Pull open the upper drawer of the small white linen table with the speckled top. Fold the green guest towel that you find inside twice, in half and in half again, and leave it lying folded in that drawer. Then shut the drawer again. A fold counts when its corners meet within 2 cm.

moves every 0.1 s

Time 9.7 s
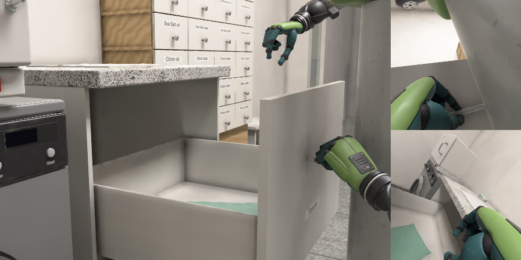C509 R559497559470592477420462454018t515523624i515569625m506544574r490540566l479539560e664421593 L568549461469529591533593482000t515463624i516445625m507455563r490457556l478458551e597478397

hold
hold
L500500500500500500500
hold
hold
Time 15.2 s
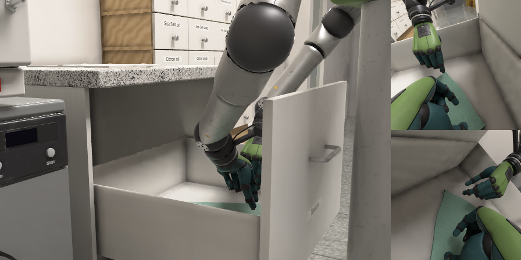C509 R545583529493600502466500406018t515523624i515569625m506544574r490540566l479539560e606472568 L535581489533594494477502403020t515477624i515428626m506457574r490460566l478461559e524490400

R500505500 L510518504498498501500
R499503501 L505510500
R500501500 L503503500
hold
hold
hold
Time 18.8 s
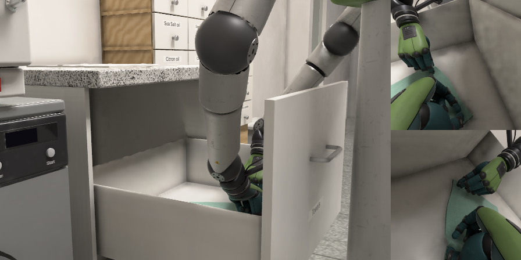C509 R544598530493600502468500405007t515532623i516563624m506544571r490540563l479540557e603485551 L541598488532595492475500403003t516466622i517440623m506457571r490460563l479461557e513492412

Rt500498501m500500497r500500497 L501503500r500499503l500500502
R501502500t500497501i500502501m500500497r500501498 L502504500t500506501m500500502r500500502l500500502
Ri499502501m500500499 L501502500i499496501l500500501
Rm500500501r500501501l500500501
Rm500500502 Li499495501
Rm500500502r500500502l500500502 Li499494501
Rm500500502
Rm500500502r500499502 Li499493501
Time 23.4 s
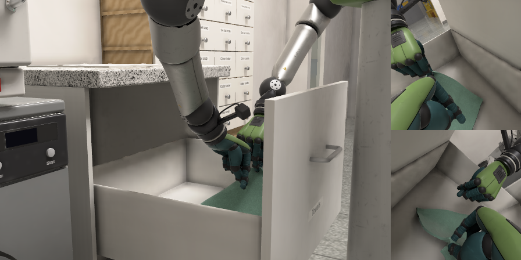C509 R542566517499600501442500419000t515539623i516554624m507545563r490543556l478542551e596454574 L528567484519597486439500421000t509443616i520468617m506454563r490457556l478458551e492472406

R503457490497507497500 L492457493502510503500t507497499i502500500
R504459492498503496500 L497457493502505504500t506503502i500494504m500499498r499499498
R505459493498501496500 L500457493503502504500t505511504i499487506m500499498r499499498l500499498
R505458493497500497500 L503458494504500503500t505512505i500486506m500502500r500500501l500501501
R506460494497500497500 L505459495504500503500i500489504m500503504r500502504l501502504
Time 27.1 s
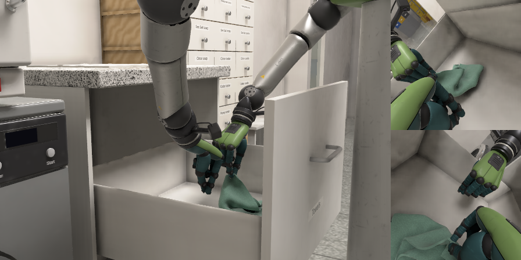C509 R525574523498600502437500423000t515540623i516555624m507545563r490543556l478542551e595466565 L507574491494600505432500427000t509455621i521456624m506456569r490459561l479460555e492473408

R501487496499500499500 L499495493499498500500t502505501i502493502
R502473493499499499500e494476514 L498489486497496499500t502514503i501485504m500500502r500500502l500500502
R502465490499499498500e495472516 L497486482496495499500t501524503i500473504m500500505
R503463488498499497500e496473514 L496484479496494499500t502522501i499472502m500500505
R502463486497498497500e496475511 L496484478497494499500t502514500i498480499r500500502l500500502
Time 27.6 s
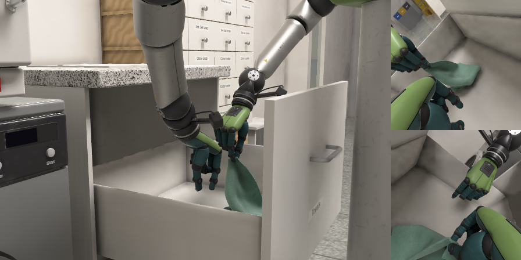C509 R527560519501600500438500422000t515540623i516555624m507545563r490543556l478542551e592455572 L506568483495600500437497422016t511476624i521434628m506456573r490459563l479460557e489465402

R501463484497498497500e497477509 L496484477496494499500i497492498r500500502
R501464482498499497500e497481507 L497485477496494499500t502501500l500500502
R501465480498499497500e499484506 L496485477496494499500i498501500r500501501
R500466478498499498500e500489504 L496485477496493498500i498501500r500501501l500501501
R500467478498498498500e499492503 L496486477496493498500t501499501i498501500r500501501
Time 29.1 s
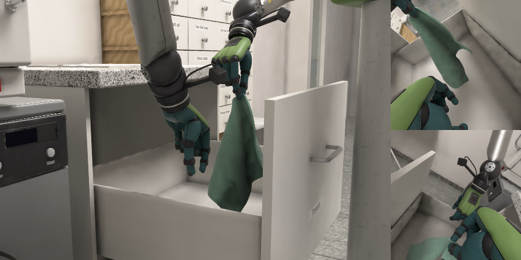C509 R527517489511599492443500418000t515540623i516555624m507545563r490543556l478542551e585438573 L501551454504599483460486409022t515479624i515427625m506456574r490460566l478461560e482434390

R500500500
hold
hold
hold
hold
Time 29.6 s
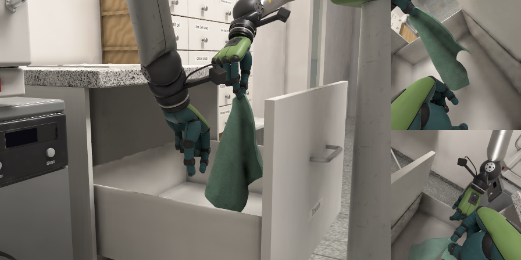C509 R527517489511599492443500418000t515540623i516555624m507545563r490543556l478542551e585438573 L501551454504599483460486409022t515479624i515427625m506456574r490460566l478461560e482434390

hold
hold
hold
hold
hold
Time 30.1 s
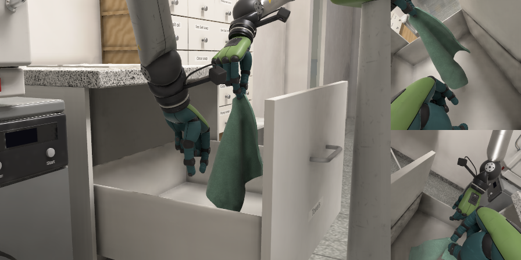C509 R527517489511599492443500418000t515540623i516555624m507545563r490543556l478542551e585438573 L501551454504599483460486409022t515479624i515427625m506456574r490460566l478461560e482434390

hold
hold
hold
hold
hold
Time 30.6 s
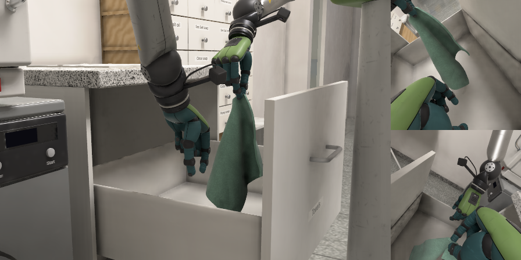C509 R527517489511599492443500418000t515540623i516555624m507545563r490543556l478542551e585438573 L501551454504599483460486409022t515479624i515427625m506456574r490460566l478461560e482434390

hold
hold
hold
hold
hold
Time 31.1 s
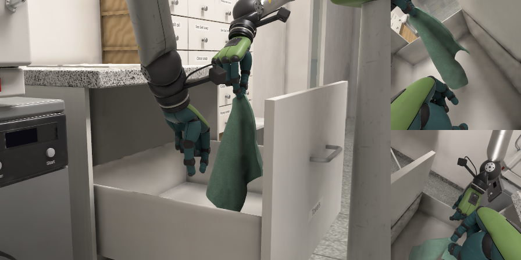C509 R527517489511599492443500418000t515540623i516555624m507545563r490543556l478542551e585438573 L501551454504599483460486409022t515479624i515427625m506456574r490460566l478461560e482434390

hold
hold
hold
hold
hold
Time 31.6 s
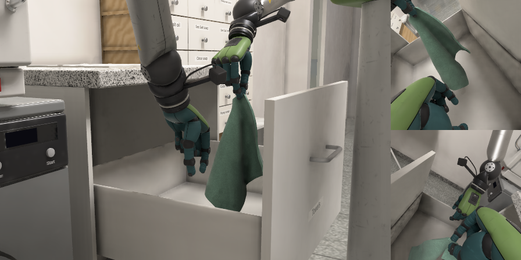C509 R527517489511599492443500418000t515540623i516555624m507545563r490543556l478542551e585438573 L501551454504599483460486409022t515479624i515427625m506456574r490460566l478461560e482434390

hold
hold
hold
hold
hold
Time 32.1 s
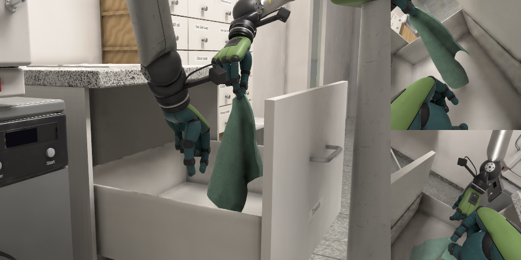C509 R527517489511599492443500418000t515540623i516555624m507545563r490543556l478542551e585438573 L501551454504599483460486409022t515479624i515427625m506456574r490460566l478461560e482434390

hold
hold
hold
hold
hold
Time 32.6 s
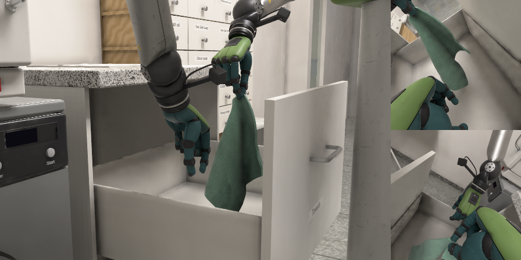C509 R527517489511599492443500418000t515540623i516555624m507545563r490543556l478542551e585438573 L501551454504599483460486409022t515479624i515427625m506456574r490460566l478461560e482434390

hold
hold
hold
hold
hold
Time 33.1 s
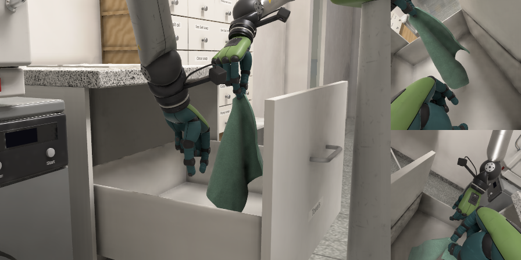C509 R527517489511599492443500418000t515540623i516555624m507545563r490543556l478542551e585438573 L501551454504599483460486409022t515479624i515427625m506456574r490460566l478461560e482434390

hold
hold
hold
hold
hold
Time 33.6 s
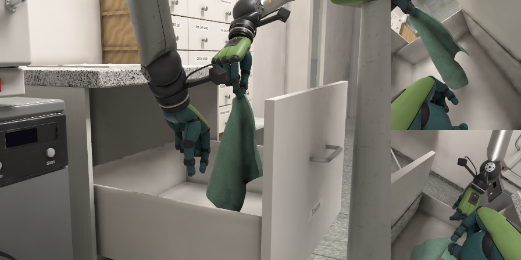C509 R527517489511599492443500418000t515540623i516555624m507545563r490543556l478542551e585438573 L501551454504599483460486409022t515479624i515427625m506456574r490460566l478461560e482434390

hold
hold
hold
hold
hold
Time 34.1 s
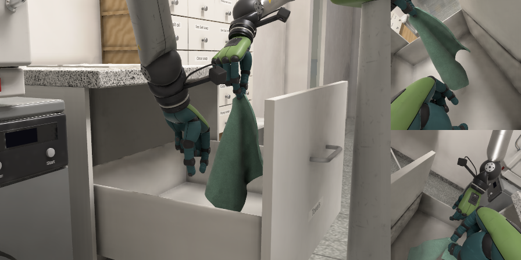C509 R527517489511599492443500418000t515540623i516555624m507545563r490543556l478542551e585438573 L501551454504599483460486409022t515479624i515427625m506456574r490460566l478461560e482434390

hold
hold
hold
hold
hold
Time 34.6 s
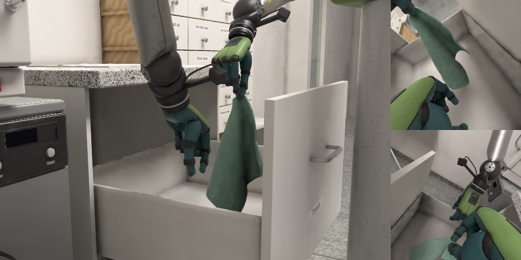C509 R527517489511599492443500418000t515540623i516555624m507545563r490543556l478542551e585438573 L501551454504599483460486409022t515479624i515427625m506456574r490460566l478461560e482434390

hold
hold
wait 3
R498500500
R491501499501501501500e499508497
R482502499501503501500e499517493
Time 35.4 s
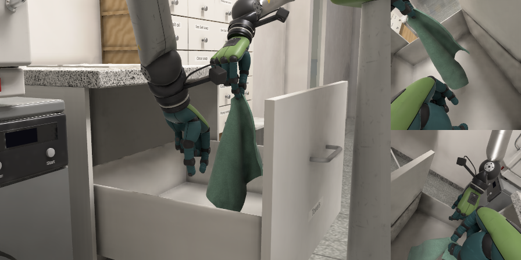C509 R525518488511599493442500418000t515540623i516555624m507545563r490543556l478542551e585439572 L501551454504599483460486409022t515479624i515427625m506456574r490460566l478461560e482434390

R474504500501505502500e499524489
R469507502502506502500e499528486
R473514508502507502500e503531487
R480520515502506503500e510533490
R493523521e519534496
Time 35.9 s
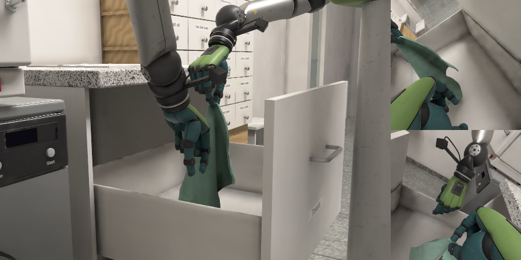C509 R512522491507600494435500424000t515540623i516555624m507545563r490543556l478542551e586455566 L501551454504599483460486409022t515479624i515427625m506456574r490460566l478461560e482434390

R505526523501502501500e523527502
R511527525501502501500
R513525523501501501500
R515525523501500501500
R516525522501500501500
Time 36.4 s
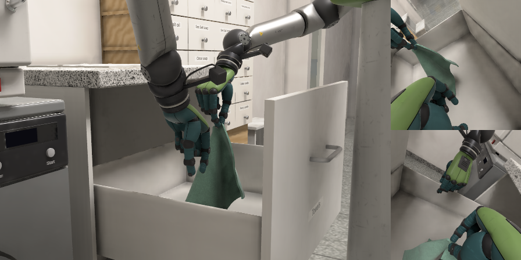C509 R516537504505600496433500426000t514540623i516555624m507545563r490543556l478542551e597465568 L501551454504599483460486409022t515479624i515427625m506456574r490460566l478461560e482434390

R516525522501500501500
R517525521501500501500
R516525521
R517525520501500501500
R517525520
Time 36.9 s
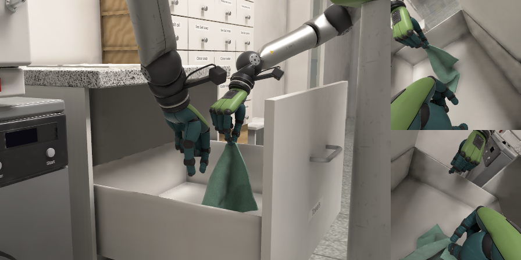C509 R525551516503600497432500426000t514540623i516555624m507545563r490543556l478542551e608470571 L501551454504599483460486409022t515479624i515427625m506456574r490460566l478461560e482434390

R517526521
R516526520501500501500
R516526519
R517527519
R516527519501500501500
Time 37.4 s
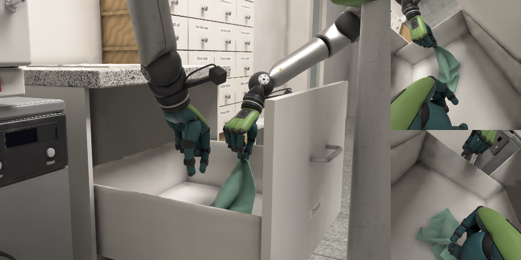C509 R533564526502600498432500426000t514540623i516555624m507545563r490543556l478542551e617476570 L501551454504599483460486409022t515479624i515427625m506456574r490460566l478461560e482434390

R516527518
R516527518
R515524516501500501500
R513521514
R509516511
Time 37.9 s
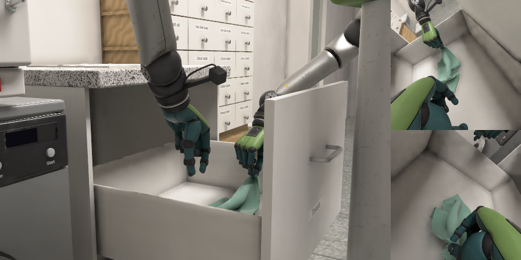C509 R542580537500600500432500426000t514540623i516555624m507545563r490543556l478542551e623481566 L501551454504599483460486409022t515479624i515427625m506456574r490460566l478461560e482434390

R507512508501500500500
R504506504
R501502502
hold
hold
hold
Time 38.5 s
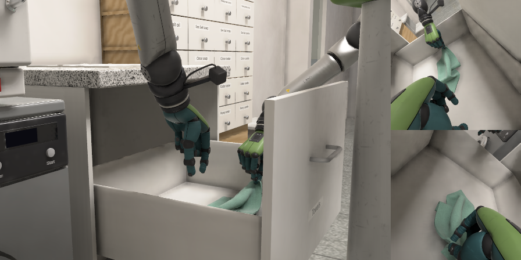C509 R544583539500600500432500426000t514540623i516555624m507545563r490543556l478542551e624483565 L501551454504599483460486409022t515479624i515427625m506456574r490460566l478461560e482434390

R496490493499499500500
R492479486499498499500
R490473481499498498500
R488470478498498498500
R487470476498498498500
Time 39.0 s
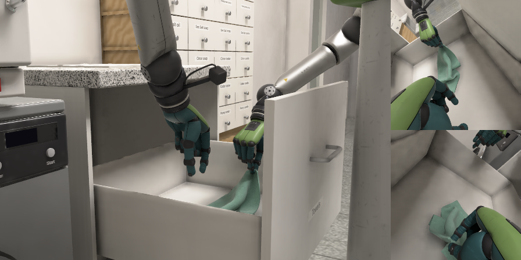C509 R540572531502600498435500424000t514540623i516555624m507545563r490543556l478542551e621478569 L501551454504598483460486409022t515479624i515427625m506456574r490460566l478461560e482434390

R486471474498498498500e483486507
R485473472
R484475470499499499500
R483478469499498499500
R482479469498498499500
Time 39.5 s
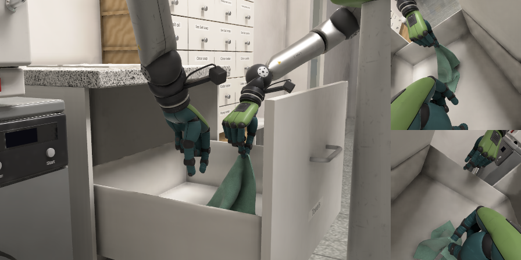C509 R532558515504600496437500422000t514540623i516555624m507545563r490543556l478542551e611472570 L501551454504598483460486409022t515479624i515427625m506456574r490460566l478461560e482434390

R482481469499499499500
R483484469499499499500
R484487472499499499500
R487490477
R490492482
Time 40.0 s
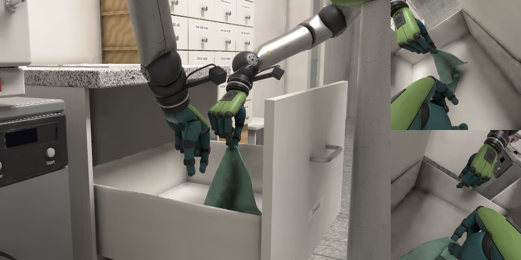C509 R523549499507600495438500421000t514540623i516555624m507545563r490543556l478542551e600471565 L501551454504598483460486409022t515479624i515427625m506456574r490460566l478461560e482434390

R493494487499499500500
R496497493
R499499498500500500500
R500500500
hold
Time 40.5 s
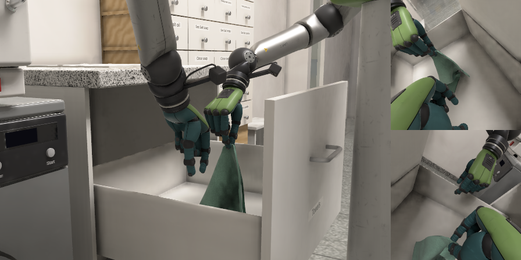C509 R521548496507600494439499421000t515540623i516555624m507545563r490543556l478542551e597471563 L501551454504599483460486409022t515479624i515427625m506456574r490460566l478461560e482434390

hold
hold
hold
hold
hold
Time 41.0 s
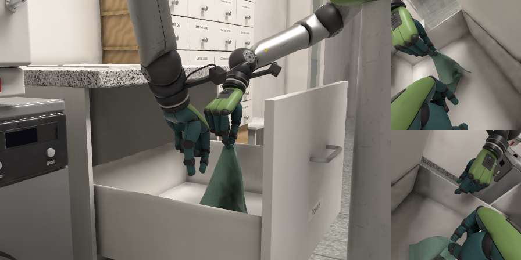C509 R521548496507600494439499421000t514540623i516555624m507545563r490543556l478542551e597471563 L501551454504599483460486409022t515479624i515427625m506456574r490460566l478461560e482434390

hold
hold
hold
R505503506 L504502504i500499500
R511506513500499500500 L508505508502501500500t501491499i501507499m500500499r500500499l501500499
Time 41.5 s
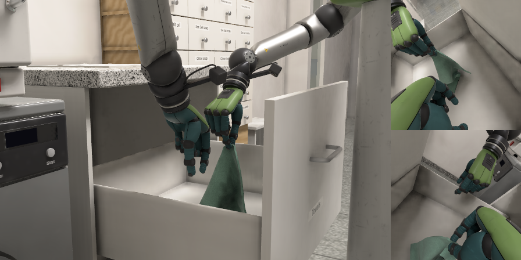C509 R522548496507600494439499421000t514540623i516555624m507545563r490543556l478542551e598471563 L501551454504598483460486409022t515479624i515427625m506456574r490460566l478461560e482435390

R516508518500498500500e513498512 L512507512503502500500t500498500i499501500m500500501r500500501l501500500
R519510520 L514509513503502500500t501493499i500507499m500501500r500499500
R519511522500499500500 L514510515504502500500t500503501i499498501m500500501r500500501
R520513521500498499500 L514511515504503500500
R519514521 L514512515503502500500
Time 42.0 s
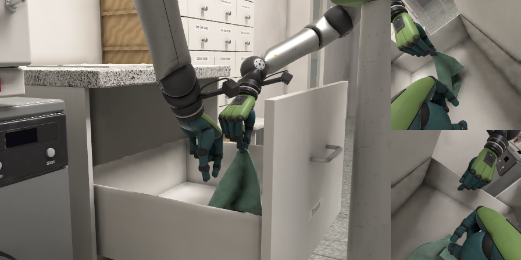C509 R532554508507600495441500419000t515540623i516555624m507545563r490543556l478542551e607472569 L509556462503599489456492410017t515476624i515430625m506457574r490460566l479461560e485445391

R518516520501499500500 L514513515503501500500t500502500
R517519519501499500500 L514513515
R516521518 L513513515502500500500
R514522518500499501500 L513514515502500500500
R513523516501499501500 L512515514502501500500
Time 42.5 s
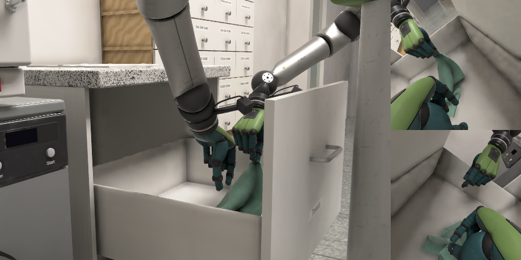C509 R541565518506600495443500418000t515540623i516555624m507545563r490543556l478542551e617475570 L517564471504600493455496411020t515477624i515429626m506456574r490460566l479461560e490458393

R512523515501499501500 L512514514502501500500
R512525515 L512514514
R512525514501500501500 L512513513502500500500
R510525512 L510512512
R508523511501500501500 L509511511
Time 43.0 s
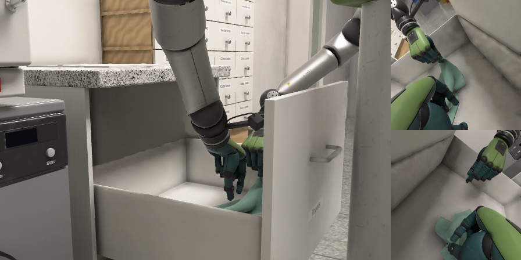C509 R547577526505600497443500418000t515540623i516555624m507545563r490543556l478542551e622481567 L522571478504600496454498411020t515478624i515429626m506456574r490460566l479461560e495468397

R507519509501500502500 L507509509501500501500
R506515507 L506507507
R505511505 L505505505501501500500
R501506503501500500500 L502503503
R500502501
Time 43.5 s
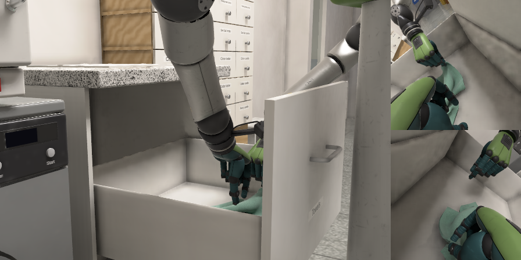C509 R550585530503600498443500418000t515540623i516555624m507545563r490543556l478542551e623484563 L526575482503600498454499411020t515478624i515429626m506456574r490460566l479461560e497473399

hold
hold
R496489496 L496493493499499500500
R492478491500501500500 L493485486498499500500
R488469487499501500500 L491480481498500501500
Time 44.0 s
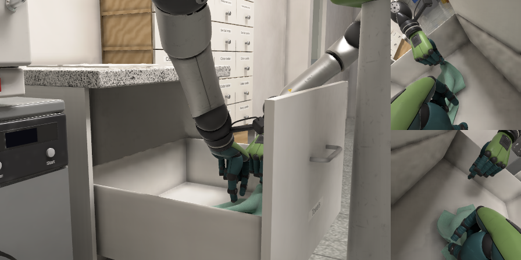C509 R548581528503600498443501418000t515540623i516555624m507545563r490543556l478542551e623482566 L524572479503600496455498411020t515478624i515429626m506456574r490460566l479461560e496470397

R486463484499501499500 L489478478497500501500
R484460483499502499500 L488477477497499500500
R483461483499502499500 L489478477497499500500
R482462481499501499500 L488478477496500501500
R481464480499501499500e481484506 L488479476496500501500
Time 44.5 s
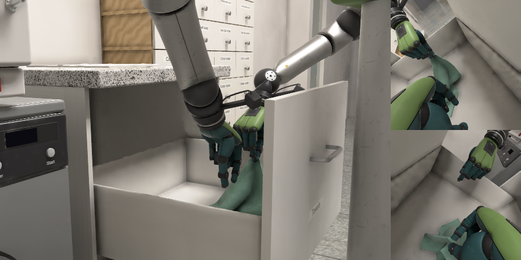C509 R539560519504600497441500419000t515540623i516555624m507545563r490543556l478542551e617473573 L518559466501600491455492411020t515478624i515429626m506456574r490460566l479461560e489453390

R479465479499502499500e479485504 L488480475497499500500
R478466478499502499500e478487500 L488481474497499500500
R477468476 L489482474495500501500
R476470476499501499500 L489483474494501502500
R475472475499502499500 L489483474494502502500
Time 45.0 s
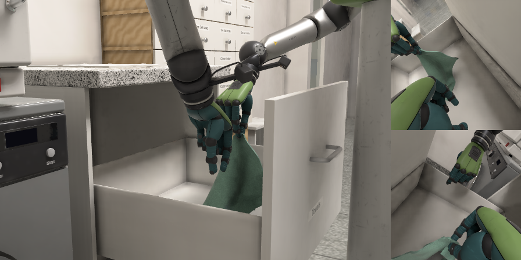C509 R529543507506600495439500421000t514540623i516555624m507545563r490543556l478542551e604466572 L512550453500599484456485411020t515478624i515429626m506456574r490460566l479461560e483433388

R473473474 L489484473493502502500
R472476473500502500500 L489486473493501501500
R471477473 L489487474494501501500
R470478473499502500500e476503476 L490489477495502502500
R471479473e482514470 L492491480496501501500
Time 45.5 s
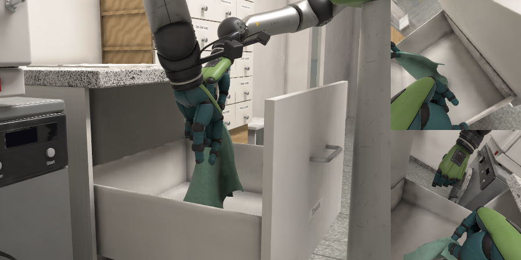C509 R512528491507600494436500423000t514540623i516555624m507545563r490543556l478542551e589464562 L505541437495596472454473416020t515478624i515429626m506456574r490460566l479461560e479416391

R474481475500501499500e485517468 L494493485497501501500
R476482477500502499500e483509471 L495495489497501501500
R480485480 L498497494
R483488483
R486490487
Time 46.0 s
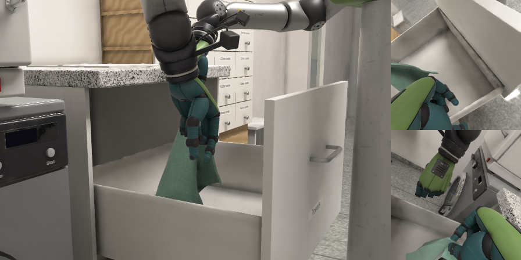C509 R500520480508599493434500425000t514540623i516555624m507545563r490543556l478542551e580467548 L503539432494595468453469417020t515478624i515429626m506456574r490460566l479461560e479411393

R490494491500501500500
R498505500
R505516508
R510524514
R511527514
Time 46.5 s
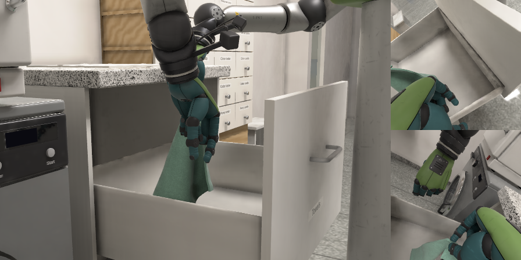C509 R499522479508599493434500425000t514540623i516555624m507545563r490543556l478542551e581469547 L503539432494595468453469417020t515478624i515429626m506456574r490460566l479461560e479411393

R512528515
R513528516
R513528517500500501500
R513528516
R513526516
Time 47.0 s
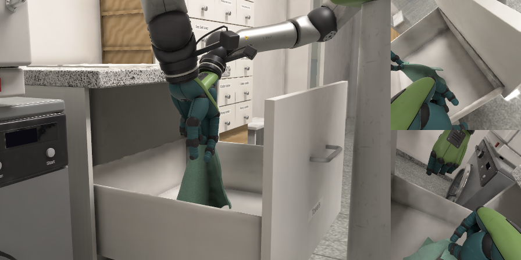C509 R506539489507600493434499425000t514540623i516555624m507545563r490543556l478542551e590475551 L503539432494595468453469417020t515478624i515429626m506456574r490460566l479461560e479411393

R513525515501500500500
R511520513
R508515509
R504508505
hold
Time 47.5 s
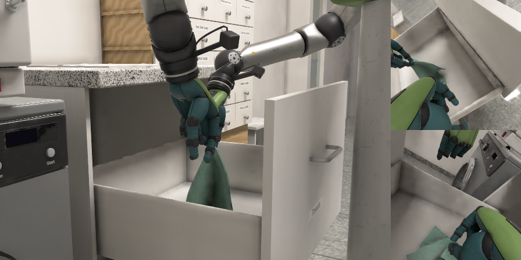C509 R511549495507600494434500425000t514540623i516555624m507545563r490543556l478542551e595479552 L503539432494595468453469417020t515478624i515429626m506456574r490460566l479461560e479411393

hold
hold
hold
R500500500
hold
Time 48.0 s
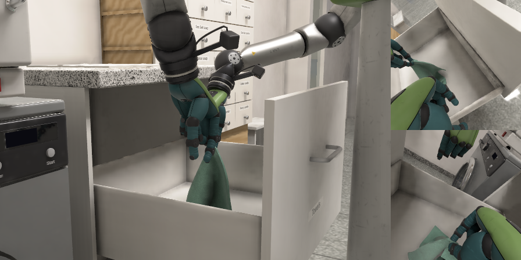C509 R511549495507600494434500425000t514540623i516555624m507545563r490543556l478542551e595479552 L503539432494595468453469417020t515478624i515429626m506456574r490460566l479461560e479411393

hold
R503511503501500501500 L502504507501500500500
R506521506 L505509516503499499500
R509525509501500501500 L507512522504499499500
R511525511 L508514524504499499500
